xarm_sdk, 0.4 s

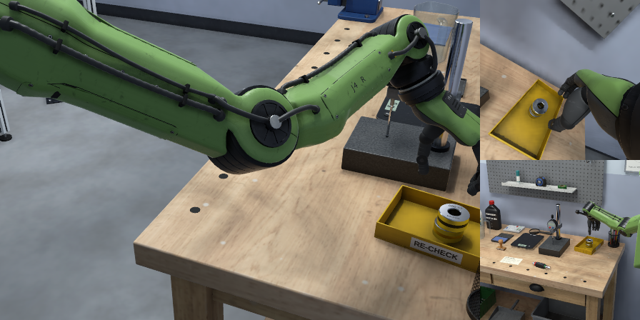R 501 -629 133, 1 -1 -100, -8 -100 0, 60, tips 15 9 124, 21 84 126, 4 84 125, -12 84 122. Camera -297 -626 605, 78 34 -52, 40 -92 0
arm.set_servo_cartesian([501.1, -629.5, 133.0, 179.7, -0.5, -4.7])
arm.set_gripper_position(533)
arm.move_thumb(15.1, 8.9, 124.4)
arm.move_index(20.7, 84.2, 125.8)
arm.move_middle(4.4, 84.0, 125.2)
arm.move_ring(-12.3, 84.5, 121.7)

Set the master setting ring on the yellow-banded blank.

arm.set_servo_cartesian([491.2, -620.6, 144.3, 180.1, -0.3, -8.6])
arm.set_gripper_position(536)
arm.move_thumb(15.2, 8.5, 124.4)
arm.move_ring(-12.3, 84.7, 121.7)
